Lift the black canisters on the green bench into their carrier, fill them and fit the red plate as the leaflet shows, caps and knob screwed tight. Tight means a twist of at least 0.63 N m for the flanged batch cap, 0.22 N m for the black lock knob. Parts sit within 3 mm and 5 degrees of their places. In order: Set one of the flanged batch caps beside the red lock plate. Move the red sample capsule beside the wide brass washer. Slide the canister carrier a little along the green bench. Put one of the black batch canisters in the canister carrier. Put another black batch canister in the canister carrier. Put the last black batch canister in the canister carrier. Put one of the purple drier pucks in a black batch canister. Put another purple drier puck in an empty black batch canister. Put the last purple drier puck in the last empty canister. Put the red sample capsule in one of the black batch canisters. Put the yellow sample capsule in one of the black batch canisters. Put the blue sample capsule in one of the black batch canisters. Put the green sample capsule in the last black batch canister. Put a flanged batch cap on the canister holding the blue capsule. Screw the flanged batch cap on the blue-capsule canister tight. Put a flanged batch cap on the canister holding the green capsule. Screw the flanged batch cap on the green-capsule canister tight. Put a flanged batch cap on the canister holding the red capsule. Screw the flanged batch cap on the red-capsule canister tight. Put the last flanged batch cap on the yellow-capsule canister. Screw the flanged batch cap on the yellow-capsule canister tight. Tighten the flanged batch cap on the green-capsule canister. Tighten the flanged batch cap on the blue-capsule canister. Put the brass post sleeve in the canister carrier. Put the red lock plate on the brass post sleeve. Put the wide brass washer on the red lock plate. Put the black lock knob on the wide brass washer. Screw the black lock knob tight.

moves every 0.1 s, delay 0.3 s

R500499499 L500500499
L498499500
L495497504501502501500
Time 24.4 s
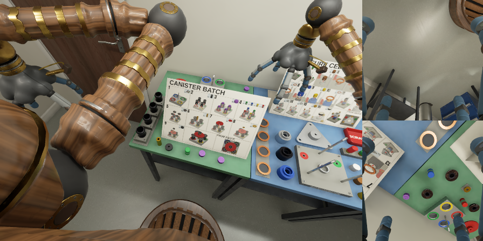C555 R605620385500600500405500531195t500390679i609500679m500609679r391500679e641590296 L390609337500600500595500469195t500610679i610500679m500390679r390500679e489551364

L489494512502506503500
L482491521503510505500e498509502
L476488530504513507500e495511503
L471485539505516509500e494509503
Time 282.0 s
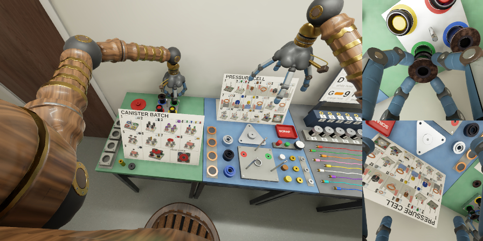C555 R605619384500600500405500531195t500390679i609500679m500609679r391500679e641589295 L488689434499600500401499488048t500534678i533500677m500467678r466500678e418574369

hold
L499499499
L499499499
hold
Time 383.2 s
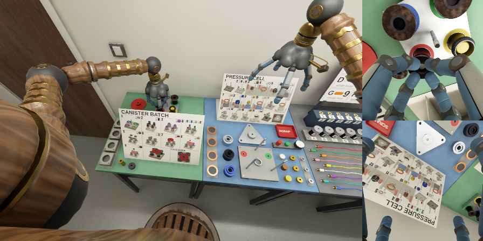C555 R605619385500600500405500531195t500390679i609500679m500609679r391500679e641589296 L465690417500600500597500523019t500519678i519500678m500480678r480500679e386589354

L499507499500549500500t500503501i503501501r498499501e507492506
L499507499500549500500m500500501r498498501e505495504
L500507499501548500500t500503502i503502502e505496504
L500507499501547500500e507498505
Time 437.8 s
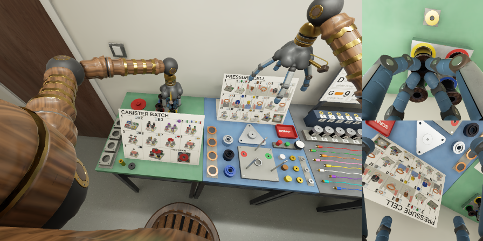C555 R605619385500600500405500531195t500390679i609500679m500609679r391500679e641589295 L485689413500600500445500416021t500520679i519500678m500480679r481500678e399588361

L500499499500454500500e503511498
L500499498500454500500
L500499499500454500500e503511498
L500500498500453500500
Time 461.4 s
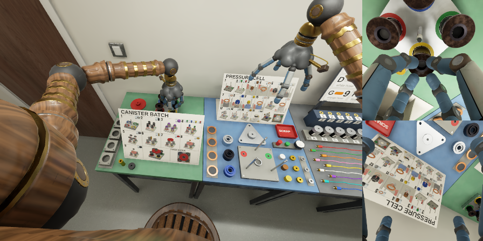C555 R605619385500600500405500531195t500390679i609500679m500609679r391500679e641589295 L485690413500600500499500600028t500524680i523500680m499477680r476499680e399594359

L500500499500452500500
L500499499500452500500t500499500
L500500499500452500500r501500500e505513497
L500500499500453500500
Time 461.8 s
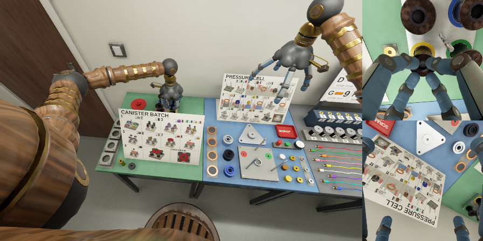C555 R605619385500600500405500531195t500390679i609500679m500609679r391500679e641589295 L485690413500600500432500573022t500521679i521500679m500479679r479500679e399600357

L500499499500453500500
L500499498500452500500e506514497
L499500498500452501500
L500500499500453500500
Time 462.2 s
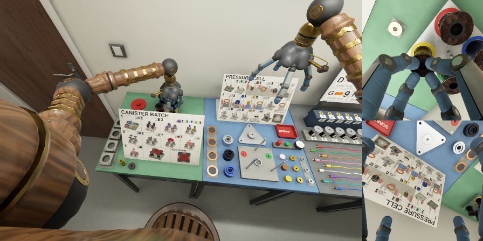C555 R605619385500600500405500531195t500390679i609500679m500609679r391500679e641589295 L486690413501600500400501507021t500520679i521500679m500479679r480500679e399607354

L500500499500453500500e508516495
L500499499500460500500
L500499499500479500500
hold
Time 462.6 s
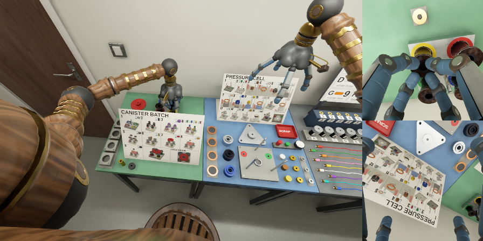C555 R605619385500600500405500531195t500390679i609500679m500609679r391500679e641589295 L485690413500600500422500438021t500520679i521500679m500479679r480500679e400614351

L500499499
hold
Le502494505
Le500484509
Le499476512
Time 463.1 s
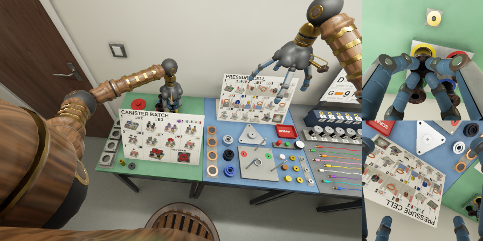C555 R605619385500600500405500531195t500390679i609500679m500609679r391500679e641589295 L485690413500600500434500425021t500520679i521500679m500479679r480500679e401616350

Le499473513
Le501473513
Le502473512
Le503473512
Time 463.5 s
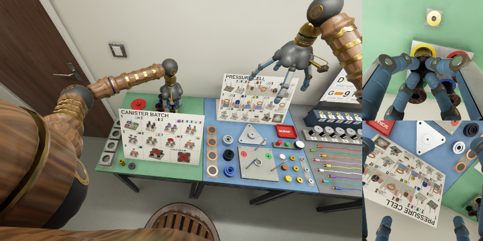C555 R605619385500600500405500531195t500390679i609500679m500609679r391500679e641589295 L485690413500600500434500425021t500520679i521500679m500479679r480500679e399606354

Le505474512
Le506474511
Le507474510
Le509474510
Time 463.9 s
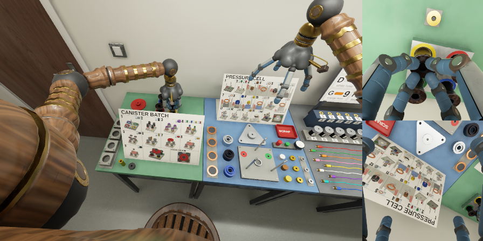C555 R605619385500600500405500531195t500390679i609500679m500609679r391500679e641589295 L485690413500600500434500425021t500520679i521500679m500479679r480500679e399593359

Le509481508
hold
hold
hold
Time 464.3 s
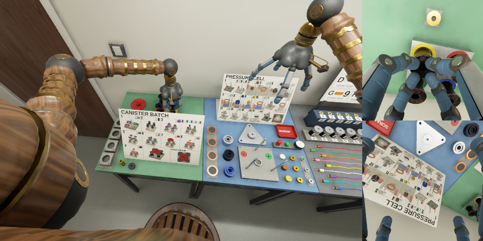C555 R605619385500600500405500531195t500390679i609500679m500609679r391500679e641589295 L485690413500600500434500425021t500520679i521500679m500479679r480500679e401582363

L500498499
L500497498500496500500
L500498498500480500500e500519496
L500501499500462500500
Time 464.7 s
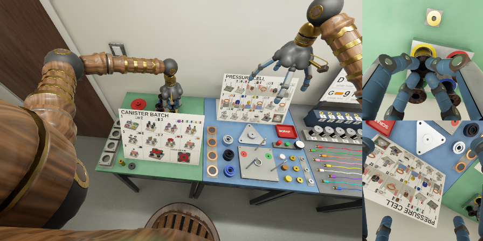C555 R605619385500600500405500531195t500390679i609500679m500609679r391500679e641589295 L485690413500600500434500425021t500520679i521500679m500479679r480500679e401582363

L500502499500455500500
L500500499500454500500e502512498
L500499499500454500500
L500499499501454501500
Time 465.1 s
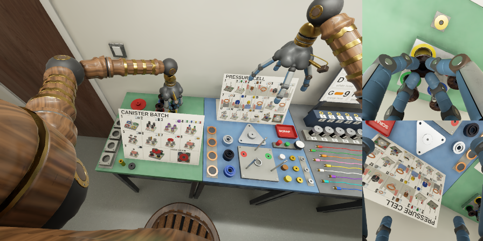C555 R605619385500600500405500531195t500390679i609500679m500609679r391500679e641589295 L485690413500600500469500405021t500520679i521500679m500479679r480500679e399589360

L500500498501453501500e504512498
L500502498500453500500e504511498
L500503499500457499500
L500504499500487500500
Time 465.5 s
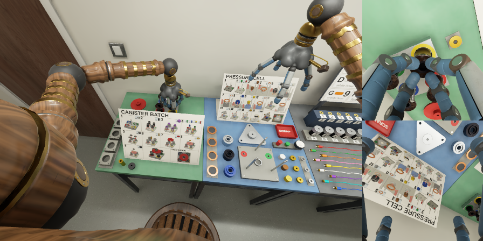C555 R605619385500600500405500531195t500390679i609500679m500609679r391500679e641589295 L485690413500600500539500408021t500520679i521500679m500479679r480500679e399594359

L500506499500524500500e506497504
L500507499501544500500e506491506
L500507498501549500500e506491506
L500507499500549500500e506493505
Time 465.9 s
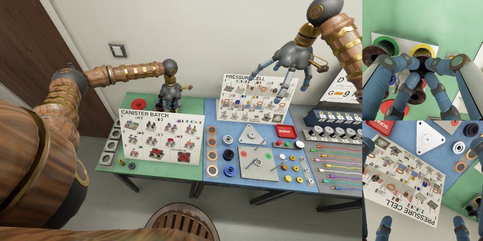C555 R605619385500600500405500531195t500390679i609500679m500609679r391500679e641589296 L485691413500600500569500428020t500519679i520499679m500480679r480500679e399595359

L500507499500548500500t500502501i500501501r499500501e505494504
L500506499500548500500m501499501e504495503
L500506499500549500500r498500501e506496504
L499507499500549500500t500502501r498499501e506495504
